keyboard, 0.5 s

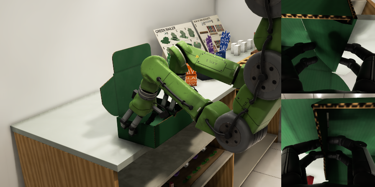R 94 469 1164, -14 97 19, -61 6 -79, 0, tips 16 -10 128, 18 4 129, -18 2 128, -18 -13 129. L -43 447 998, -28 89 36, -65 11 -76, 49, tips 18 32 131, 18 -33 131, -18 -31 131, -18 31 131. Base. Camera 1297, -2 31 95, 100 7 0

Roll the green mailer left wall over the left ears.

R> middle 0 0 -1 ring 0 0 -1 L> a3 f7 w1 k1 q2 j6 x4 thumb 0 -1 1 index 0 4 0 middle 0 4 -1 ring 0 -3 -1
